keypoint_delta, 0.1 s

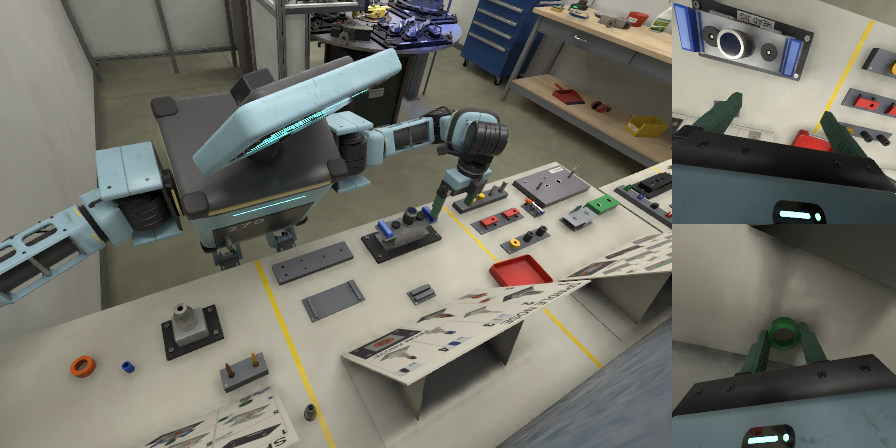R -506 718 -63, -3 100 -3, 83 1 -55, 40. L 358 573 616, -1 100 -1, 89 1 47, 110. Base. Camera 734, 6 73 68, 100 -8 0

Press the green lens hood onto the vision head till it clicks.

R500485500533500478467500522 B500500500
